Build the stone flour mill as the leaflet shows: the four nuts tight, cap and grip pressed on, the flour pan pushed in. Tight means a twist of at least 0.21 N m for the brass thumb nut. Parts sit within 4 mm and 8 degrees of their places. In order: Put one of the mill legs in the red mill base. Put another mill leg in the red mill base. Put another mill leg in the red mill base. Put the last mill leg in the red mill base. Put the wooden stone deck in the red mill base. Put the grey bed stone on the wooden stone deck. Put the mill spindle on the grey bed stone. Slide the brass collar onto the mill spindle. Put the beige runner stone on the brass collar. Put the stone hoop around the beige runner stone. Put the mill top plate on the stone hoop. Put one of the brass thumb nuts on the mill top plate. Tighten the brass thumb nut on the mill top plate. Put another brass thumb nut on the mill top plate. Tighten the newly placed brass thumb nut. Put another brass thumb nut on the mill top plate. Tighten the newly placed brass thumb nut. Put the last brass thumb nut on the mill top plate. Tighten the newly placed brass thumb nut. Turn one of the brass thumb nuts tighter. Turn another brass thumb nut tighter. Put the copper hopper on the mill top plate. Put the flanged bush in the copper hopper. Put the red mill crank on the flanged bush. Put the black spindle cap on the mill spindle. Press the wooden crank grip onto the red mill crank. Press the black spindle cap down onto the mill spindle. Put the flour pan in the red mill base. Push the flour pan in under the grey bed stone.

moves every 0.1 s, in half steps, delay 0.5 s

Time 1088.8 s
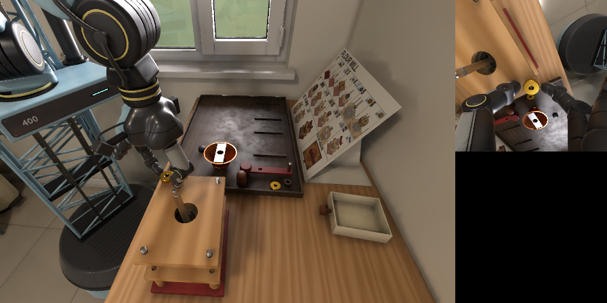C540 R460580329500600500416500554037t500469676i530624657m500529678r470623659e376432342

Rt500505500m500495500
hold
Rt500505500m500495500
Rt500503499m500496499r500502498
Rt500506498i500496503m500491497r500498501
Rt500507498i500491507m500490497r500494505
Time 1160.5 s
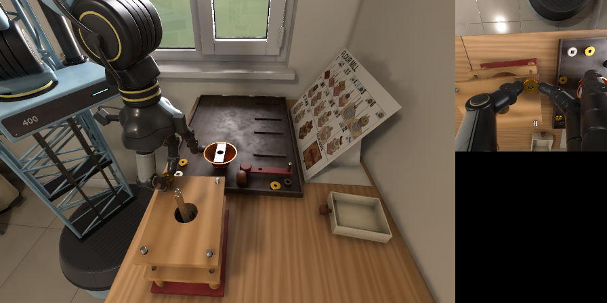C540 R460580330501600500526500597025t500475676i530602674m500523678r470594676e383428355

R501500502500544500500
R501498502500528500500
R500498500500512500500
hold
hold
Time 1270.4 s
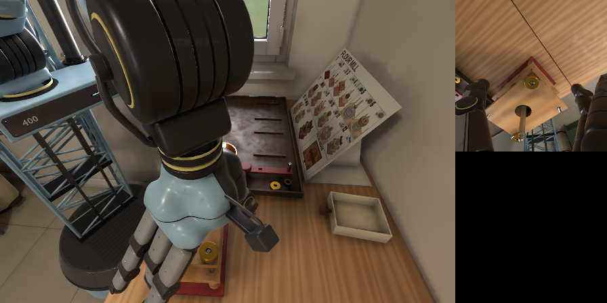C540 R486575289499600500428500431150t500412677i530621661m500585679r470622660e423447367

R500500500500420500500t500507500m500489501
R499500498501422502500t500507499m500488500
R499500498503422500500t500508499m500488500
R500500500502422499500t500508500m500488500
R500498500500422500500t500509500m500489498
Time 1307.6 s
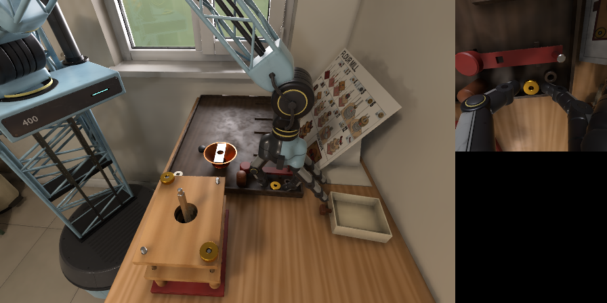C540 R527615351500600500597500474037t500468676i530625657m500529678r470625657e443468371

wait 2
Rt500503500m500497500
Rt500505500m500496500
Rm500495500
Rt500504500m500496500
Rt500504500m500496500
Rt500504500m500495500
Rt500500501m500499500
Rt500503499i500497502m500494498r500498501
Rt500507498i500494506m500489496r500494505
Rt500509497i500493506m500485495r500493506
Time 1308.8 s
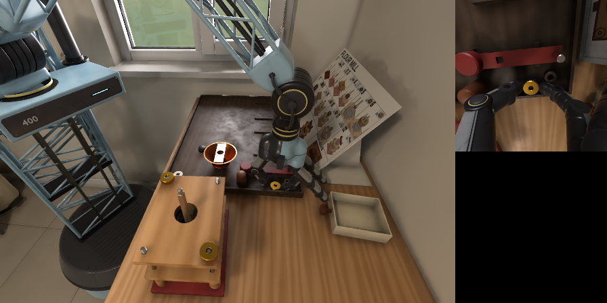C540 R527615351500600500597500474027t500473676i530625657m500524678r470625657e443468371

Rt500509497i500492506m500486495r500492506
Rt500510496i500492506m500486495r500492506
Rt500510497i500492506r500492506
Ri500492505r500492505
Ri500492505r500492505
Ri500492505r500492505
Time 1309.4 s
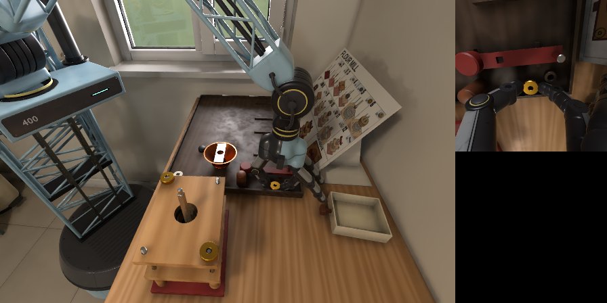C540 R526615351500600500597500474024t500474676i530619662m500522678r470619661e443468371

Ri500492505r500492505
R500498500i500492505r500492505
R502494499
R503490500
R501484502
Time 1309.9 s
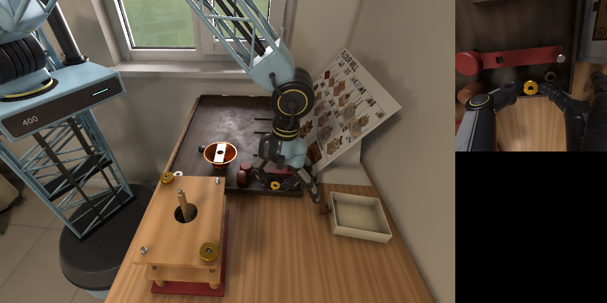C540 R526615351500600500597500474024t500475676i530607670m500522678r470607670e443468371

R500478503
R498474501
R497472500
R497470497
R497472497
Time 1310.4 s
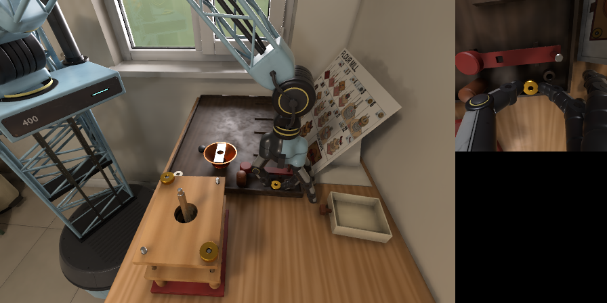C540 R527614351500600500597500474024t500475676i530598675m500522678r470598675e443468371

R499478498
R500484500
R500488500
R500492500
hold
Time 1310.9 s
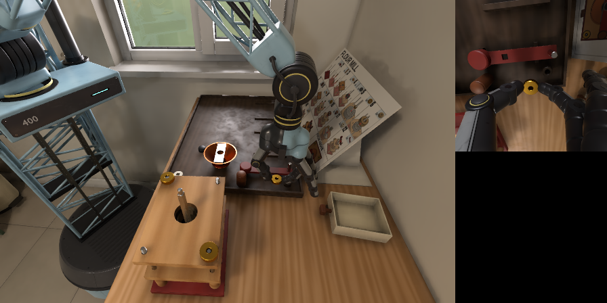C540 R527607351500600500597500474024t500475676i530598676m500522678r470598675e441464372

hold
hold
R499494498500496500500
R496488498500490500500
R493474498500482500500
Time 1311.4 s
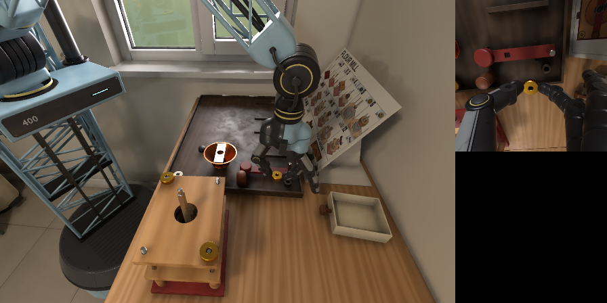C540 R526604351500600500597500474024t500475676i530598676m500522678r470598675e439462372

R489462496500476500500
R485452494501470502500
R482448494501466502500
R484448493500462500500
R484448493500462500500
R484452493501462502500
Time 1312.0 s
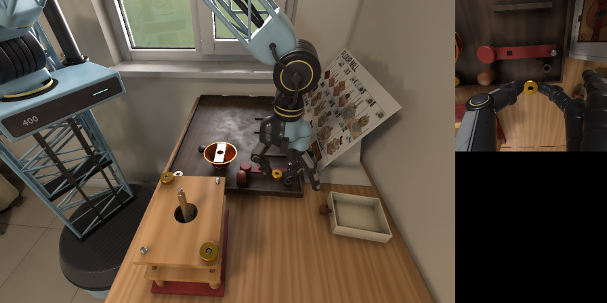C540 R526602351500600500598500481024t500475676i530598676m500522678r470598675e438460371

R485454491501464502500
R483460488500464500500
R481464487500462500500
R479474486500462500500
R476482486501464502500
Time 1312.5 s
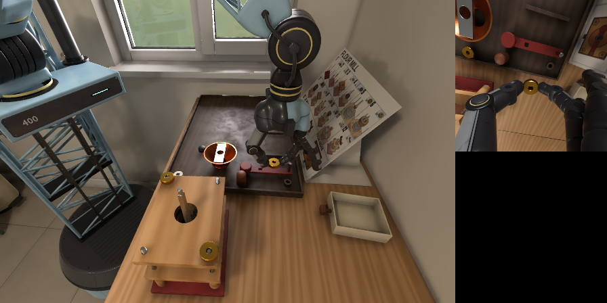C540 R522589349500600499599500511024t500475676i530598676m500522678r470598675e430452368

R474486487501464502500
R474486487500462500500
R474488487500462500500
R473488489500464500500
R476490486500464500500
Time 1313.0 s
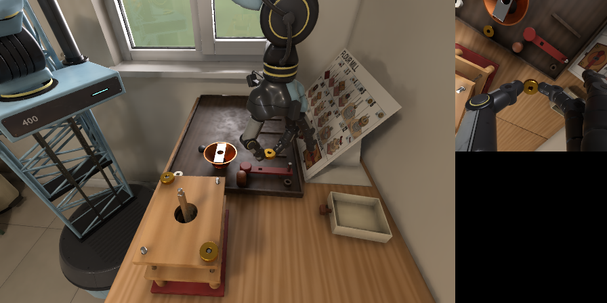C540 R517579347500600500590500544024t500475676i530598676m500522678r470598675e422447364

R475492485498464501500
R477492485500464503500
R476490486501462502500
R473490486500462500500
R471490487500464500500
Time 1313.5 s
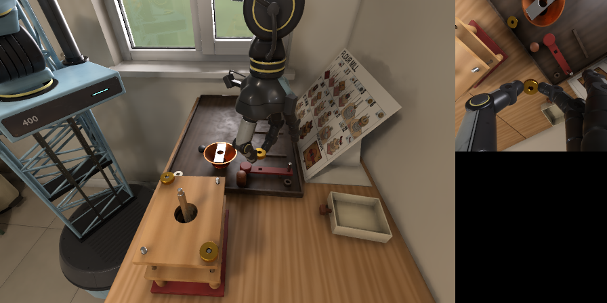C540 R511576344500600500570500571024t500475676i530598676m500522678r470598675e415443360

R473488489500464500500
R473490489501462502500
R473490486500462500500
R474490487500464500500
R473494486500464500500
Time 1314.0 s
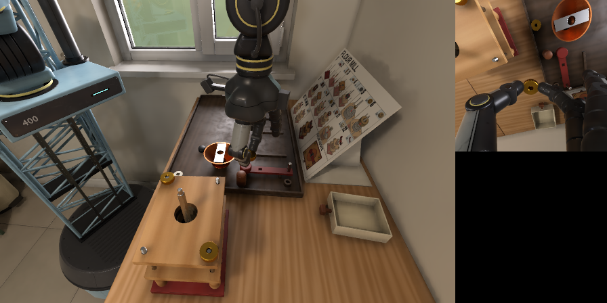C540 R504574340500600500543501590024t500475676i530598676m500522678r470598675e409441356

R473500483501464502500
R470506476501462502500
R468510477500464500500
R470514476500466500500
R475516479500472500500
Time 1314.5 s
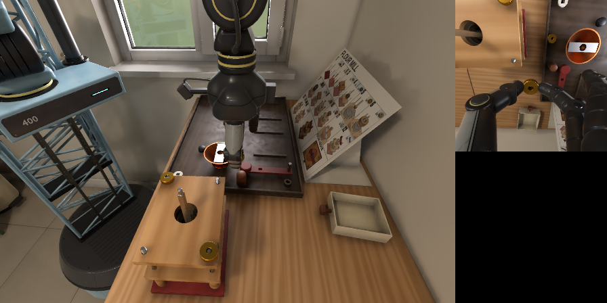C540 R497571336500600499511501599024t500475676i530598676m500522678r470598675e402438352

R483514483500480500500
R490508490500488500500
R495502497500494500500
hold
hold
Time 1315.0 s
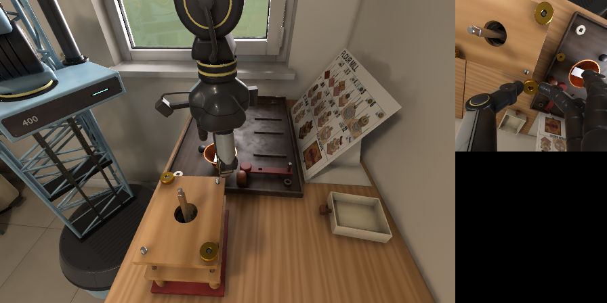C540 R490573331500600500478500598024t500475676i530598676m500522678r470598675e396438347

hold
R499500498
R499502498
R497504497
hold
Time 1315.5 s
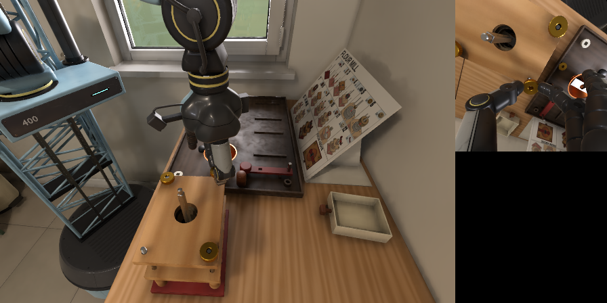C540 R487575329500600500468500595024t500475676i530598676m500522678r470598675e395439344

R497504500
hold
hold
R500500500
hold
hold
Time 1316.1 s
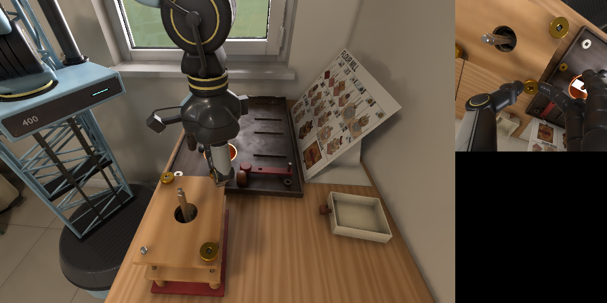C540 R487576328500600500468500595024t500475676i530598676m500522678r470598675e395439344

hold
R499500498
R499502498
R499506498
hold
R500504500
R499504498t500510497i500500499m500489497r500499500
R499504498
R500506500
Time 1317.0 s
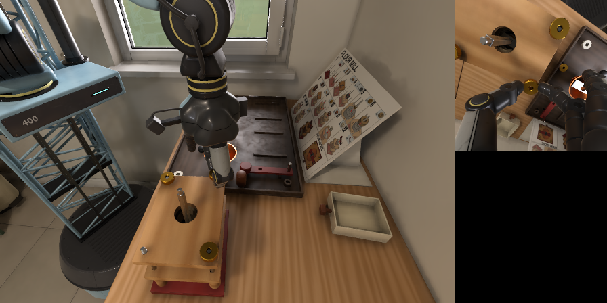C540 R487577328500600500468500595024t500475676i530598676m500522678r470598675e395439344

R498506501i500497501m500487496r500498501
hold
R500500500
R498498501
hold
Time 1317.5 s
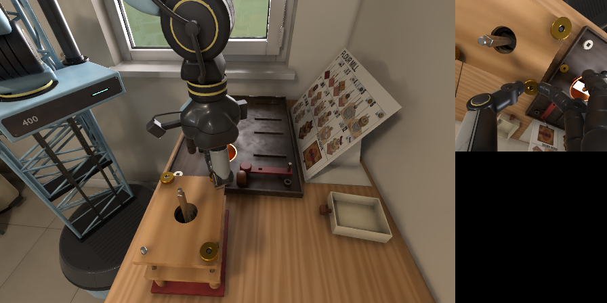C540 R487578328500600500468500595021t500477675i530597675m500521678r470597676e395440343

hold
hold
hold
hold
hold
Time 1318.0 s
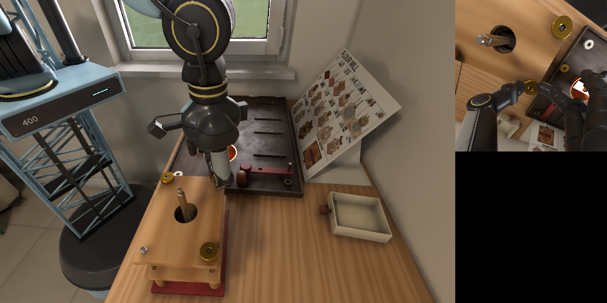C540 R487579328500600500468500595021t500477675i530595676m500521678r470595676e396440343

R498500501
R498502501
R497504500
R497506500
R500498500
R497498500
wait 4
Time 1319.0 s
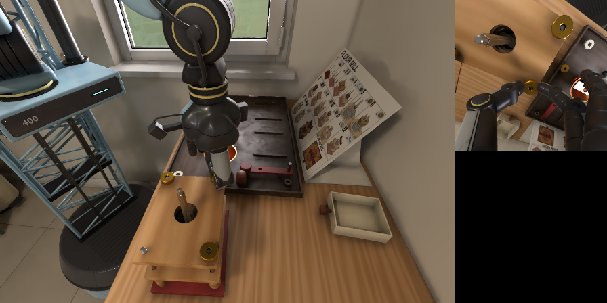C540 R487579328500600500468501595021t500477675i530595676m500521678r470595676e396440343

R497500500500502500500
R497500500500516500500
R497500500500534500500
R497500500500548500500
R497500500500556500500
R497500500500560500500
R497500500500562500500
R497500500500562500500
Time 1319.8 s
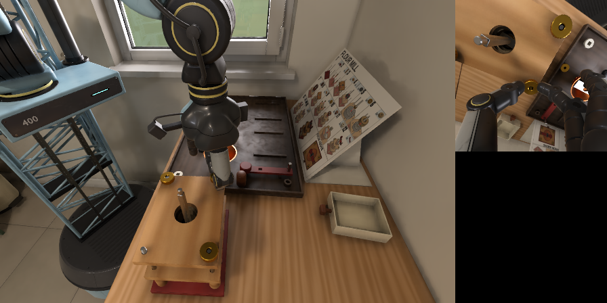C540 R487579328500600500471500596021t500477675i530595676m500521678r470595676e396440344

R497500500500560500500
R496500498500560500500
R496500498500562500500
R496500498500562500500
R497500500500560500500
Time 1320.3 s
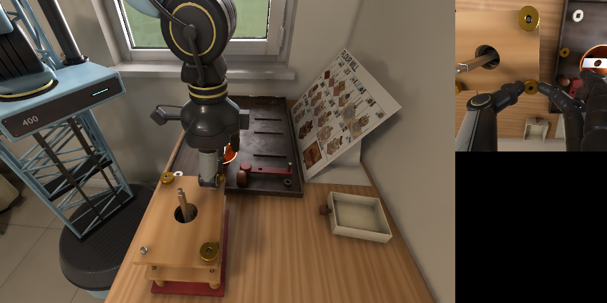C540 R487579328500600500519500598021t500477675i530595676m500521678r470595676e398438349

R497500500498560501500
R499500498498560501500
R499500498500562500500t500506498m500485495r500499500
R496500498500562500500
R496500498500560500500
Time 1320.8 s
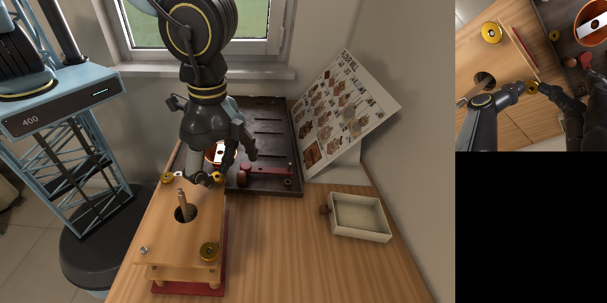C540 R487579328500600500567500574021t500478675i530595676m500522678r470595676e401436355

R496500498500560500500
R496500498500560500500
R496500498500562500500
R497500497498562501500
R496500498498562501500
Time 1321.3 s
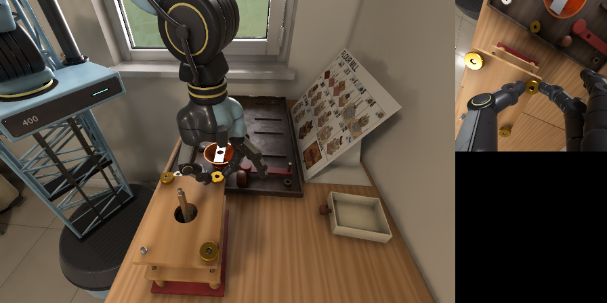C540 R487579328500600500595500530021t500478675i530595676m500523678r470594677e404435360

R496500498500560500500
R496500498500560500500
R496500498500560500500
R496500498500560500500
R496500498500562500500
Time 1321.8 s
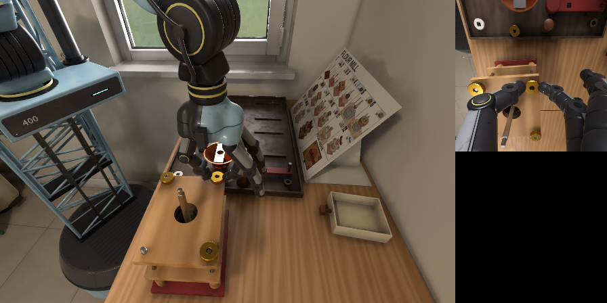C540 R487579329500600499597500477021t500478675i530595676m500523678r470594677e407435366

R496500498500562500500
R497500500498560501500
R496500498500560500500m500484494
R496500498500556500500
R496500498500548500500
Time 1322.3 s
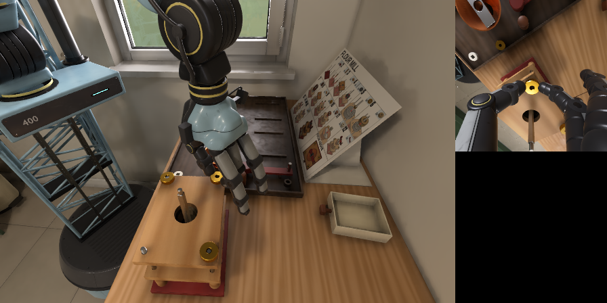C540 R487579329500600500573500431021t500478675i530595676m500523678r470594677e409435371

R497500500498530501500
hold
R494500499500502500500
hold
hold
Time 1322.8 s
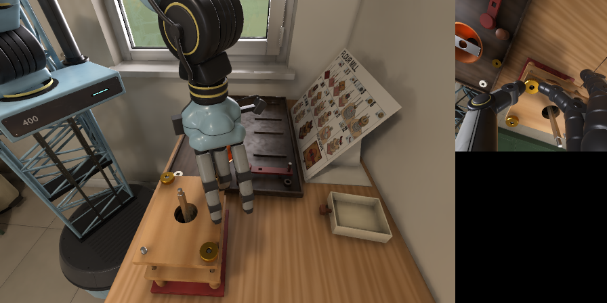C540 R488579328500600500528500404021t500478675i530595676m500522678r470594677e412435376

R500498500
hold
R497500500
hold
R500498500
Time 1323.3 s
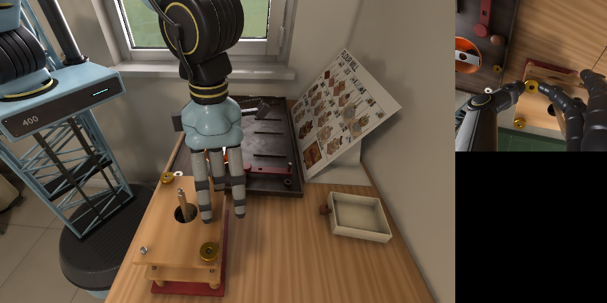C540 R488579328500600499516499401021t500478675i530595676m500522678r470594677e413435378

hold
hold
hold
hold
R497500500t500503499m500493498
R496502498501496502500t500499500m500500501
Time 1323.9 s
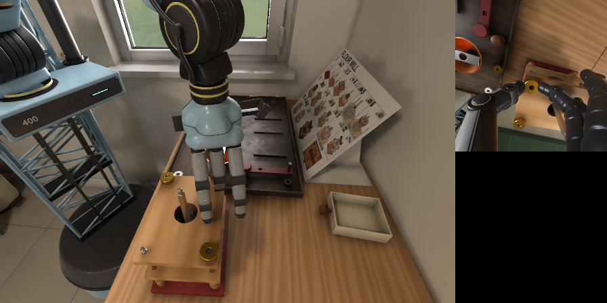C540 R488579328500600499516499401021t500478675i530595676m500522678r470594677e413436378

R494502499501478502500m500501500
R497502500501456502500t500499500
R498500501500430500500t500499500m500500499
R500500500500410500500t500499500m500501500
R500500500500400500500t500495500i500504498m500504499r500504498
R500500500500398500500t500494500i500515492m500504499r500516491
R500500500500398500500i500520489m500504499r500517491
R500500500500400500500i500520488m500502500r500516490
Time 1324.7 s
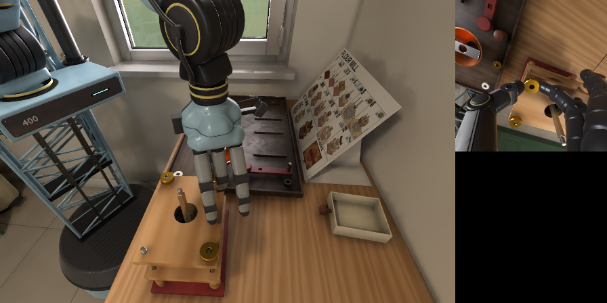C540 R487579328499600500531500405025t500476676i530595676m500524679r470594677e412436376

R500500500501400502500i500516489m500500501r500515490
R498500501501398502500i500510492m500499500r500513490
R499500498500398500500i500506494r500510492
R497500497502398499500
R499500498502400499500i500502498r500505496
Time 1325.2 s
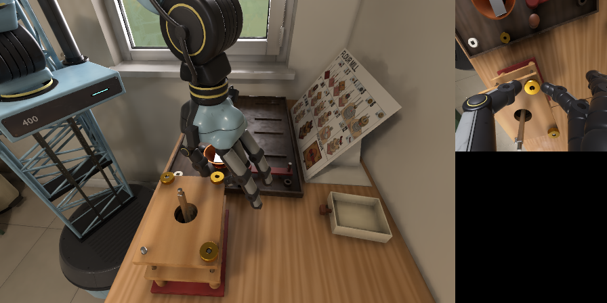C540 R487579329500600499592500462035t500470676i530607670m500529678r470606670e408435368

R499502498500400500500i500502499
R500502500500398500500
R503500500500398500500r500501499
R502500499500400500500
R500500500500400500500
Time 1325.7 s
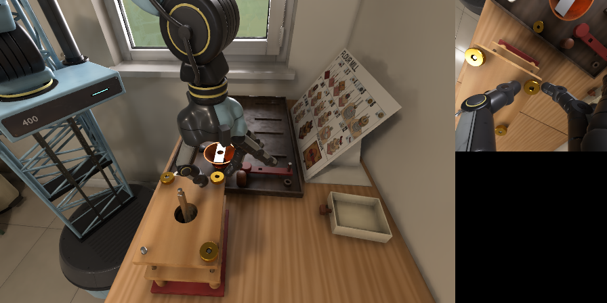C540 R487579328500600499587500550036t500469676i530623658m500529678r470621661e403436358

R500500500500398500500
R500500500500398500500
R500502500500404500500
R500502500500422500500
R500500500500442500500
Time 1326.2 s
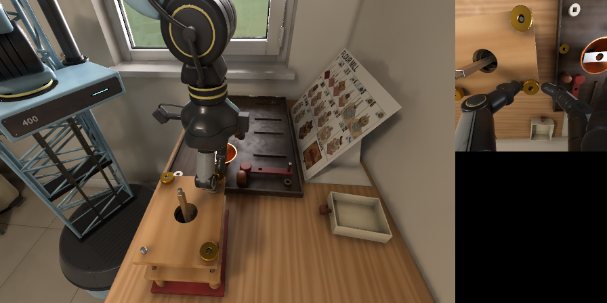C540 R487579328501600499514500599036t500469676i530625657m500529678r470625657e398438348

R500500500500470500500
R500500500500490500500
hold
hold
Rt500502500m500498500
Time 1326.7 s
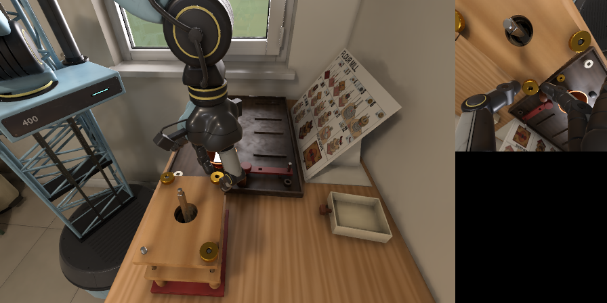C540 R487580328501600500434501575036t500469676i530625657m500529678r470625657e394442338

Rt500505500m500495500
hold
Rt500504500m500496500
Rt500499500m500495500
Rt500499500
Rt500501500m500499500
Rt500505499i500499501m500497499r500498502
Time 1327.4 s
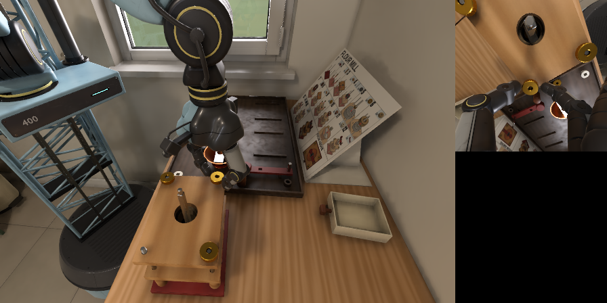C540 R487580328501600500424501565033t500471676i530625657m500527678r470625657e393443336

Rt500508498i500496504m500493497r500494505
Rt500509497i500491507m500489496r500493506
Ri500491507r500493506
Rt500508498i500492506m500489497r500492506
Ri500492506r500492506
Ri500492505r500492506
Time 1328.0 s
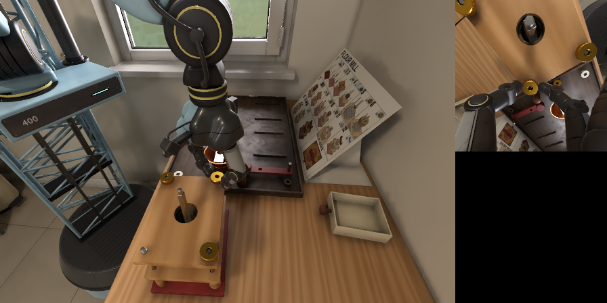C540 R487580328501600500424501566026t500473676i530624657m500523678r470624657e393443336

Ri500492505r500492505
R500500500500504500500i500492505m500489496r500493504
R500500500500520500500i500492505r500497502
R500500500500538500500i500492504r500495503
R500500500500550500500
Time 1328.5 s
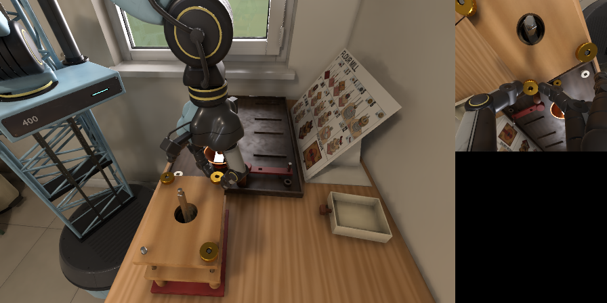C540 R487580328501600500424501566025t500474676i530612667m500522678r470613667e393443336

R500500500502556499500r500497502
R499500498502558499500i500496501r500498501
R498500501500558500500
R500500500500558500500r500500499
R500500500500558500500r500499500
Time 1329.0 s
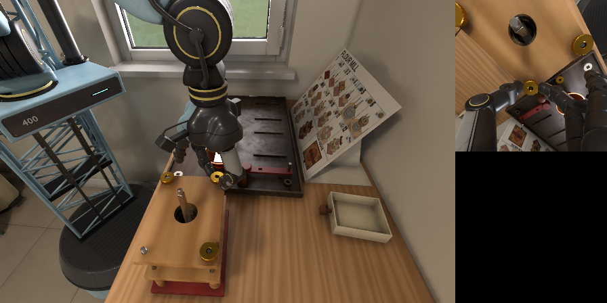C540 R487580328501600500438500578024t500474676i530599674m500522678r470604672e394442338

R499500498500558500500r500498501
R500500500500558500500r500495502
R500500500500560500500
R497500500500560500500
R497500500500558500500r500498501
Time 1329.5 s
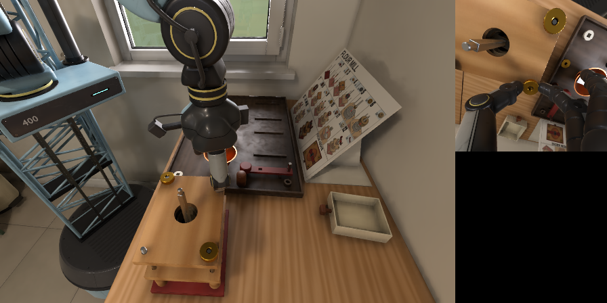C540 R487580328501600500485500599024t500474676i530594676m500522678r470601674e396440344

R499500498500558500500
R499500498500558500500
R500500500500558500500
R498500501500558500500
R498500501500558500500
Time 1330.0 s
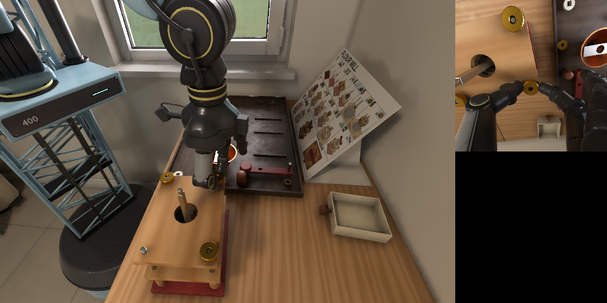C540 R487580328501600500537500593024t500475676i530594676m500522678r470596676e399438350

R499500498500558500500
R499500498500558500500
R499500498500558500500
R498500501500558500500
R500500500500558500500
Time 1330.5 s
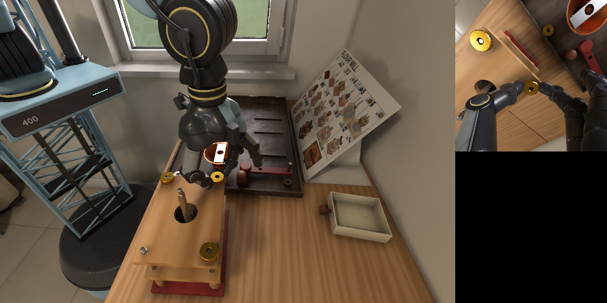C540 R487580328501600499579499561024t500475676i530594676m500523678r470595676e402436356

R500500500500558500500
R497500500500558500500
R497500500500558500500
R500500500502558499500
R500500500500558500500
